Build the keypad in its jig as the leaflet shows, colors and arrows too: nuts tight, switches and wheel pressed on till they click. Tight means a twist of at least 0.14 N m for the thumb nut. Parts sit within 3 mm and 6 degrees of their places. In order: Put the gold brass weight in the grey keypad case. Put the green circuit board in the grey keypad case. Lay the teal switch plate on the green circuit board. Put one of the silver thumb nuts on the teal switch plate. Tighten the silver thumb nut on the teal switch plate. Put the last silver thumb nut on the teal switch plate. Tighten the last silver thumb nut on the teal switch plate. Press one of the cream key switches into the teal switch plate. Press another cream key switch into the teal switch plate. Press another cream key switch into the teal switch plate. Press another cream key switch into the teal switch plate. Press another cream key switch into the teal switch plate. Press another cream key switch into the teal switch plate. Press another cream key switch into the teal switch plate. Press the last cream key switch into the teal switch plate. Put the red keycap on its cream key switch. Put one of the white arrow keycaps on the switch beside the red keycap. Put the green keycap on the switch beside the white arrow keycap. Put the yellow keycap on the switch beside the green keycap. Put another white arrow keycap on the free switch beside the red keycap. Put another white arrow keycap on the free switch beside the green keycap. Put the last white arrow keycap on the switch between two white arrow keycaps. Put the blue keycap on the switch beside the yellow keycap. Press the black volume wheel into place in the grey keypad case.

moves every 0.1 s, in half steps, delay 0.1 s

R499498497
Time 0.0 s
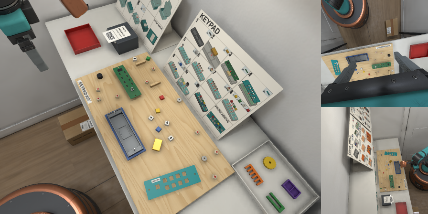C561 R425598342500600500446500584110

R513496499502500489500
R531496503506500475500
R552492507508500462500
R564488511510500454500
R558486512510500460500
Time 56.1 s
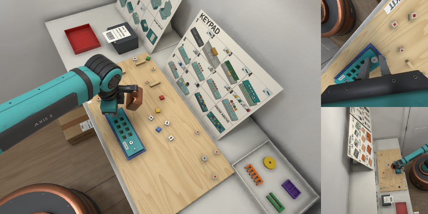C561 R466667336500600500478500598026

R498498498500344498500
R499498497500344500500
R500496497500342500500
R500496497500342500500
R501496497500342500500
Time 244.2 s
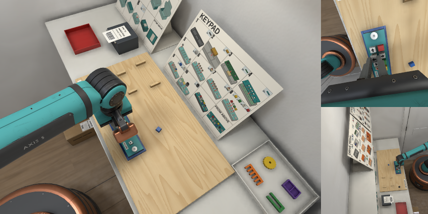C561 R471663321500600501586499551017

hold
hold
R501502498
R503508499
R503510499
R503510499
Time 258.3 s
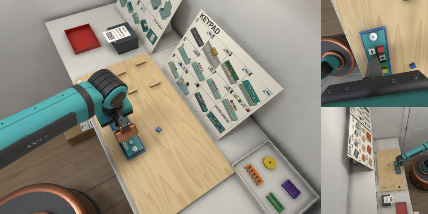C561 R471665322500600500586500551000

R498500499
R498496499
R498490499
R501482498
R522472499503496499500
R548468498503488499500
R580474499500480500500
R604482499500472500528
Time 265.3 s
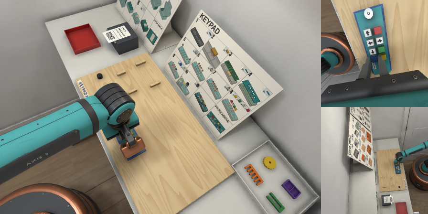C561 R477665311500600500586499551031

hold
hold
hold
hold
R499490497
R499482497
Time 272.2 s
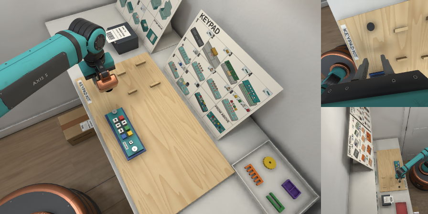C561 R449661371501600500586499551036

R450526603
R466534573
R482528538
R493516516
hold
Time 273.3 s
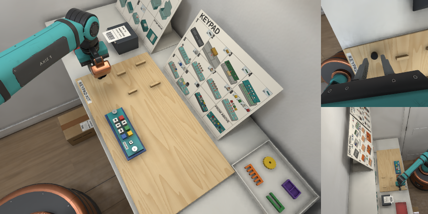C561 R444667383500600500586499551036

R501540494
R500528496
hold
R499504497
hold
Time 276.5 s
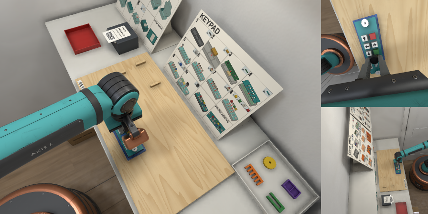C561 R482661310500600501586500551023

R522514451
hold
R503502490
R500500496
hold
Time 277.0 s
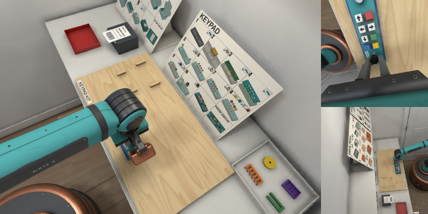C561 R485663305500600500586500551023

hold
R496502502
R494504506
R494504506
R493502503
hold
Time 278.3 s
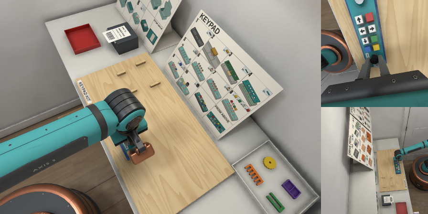C561 R484664306500600500586500551023

R498516496
R498514496
hold
R498506499
hold
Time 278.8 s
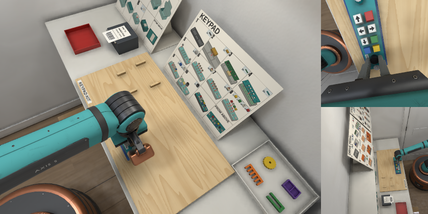C561 R484666306500600500586500551023

hold
R498498499
R498492499
R498490499
hold
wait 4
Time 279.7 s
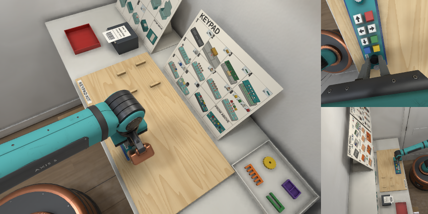C561 R484666306501600500586500551023

R498498499
R500502500
R500504500
R500502500502500501514
R498500499500500500509
hold
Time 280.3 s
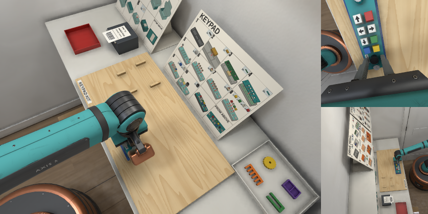C561 R484666306500600500586500551032

hold
R498494499
R498478499
R495454501500500500540
R483426518500500500540
R469406540500500500540
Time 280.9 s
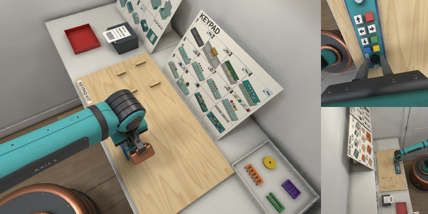C561 R483661307500600500586500551061

R452406569500500500540
R437418590500500500530
R427440608
R422458612
R432472599
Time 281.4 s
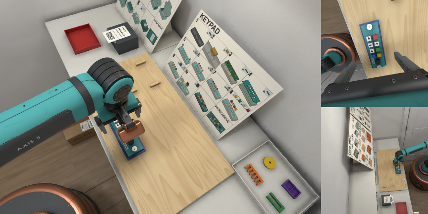C561 R474648321501600500586499551110

R444482578
R464488548
hold
R490496508
hold
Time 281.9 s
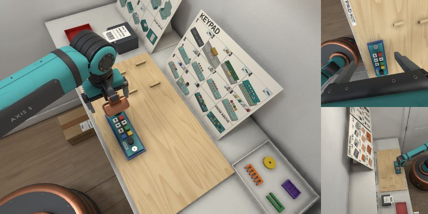C561 R465645334500600500586500551110

hold
hold
hold
hold
hold
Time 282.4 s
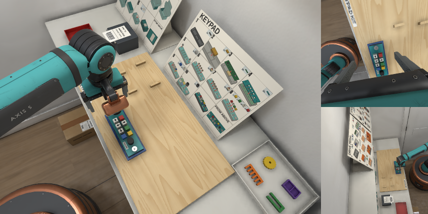C561 R465645334500600500586500551110

hold
hold
hold
hold
hold
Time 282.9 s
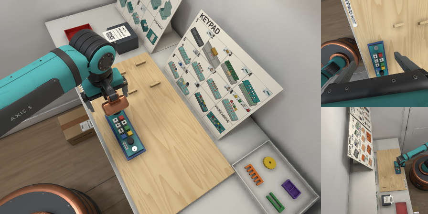C561 R465645334500600500586500551110

done
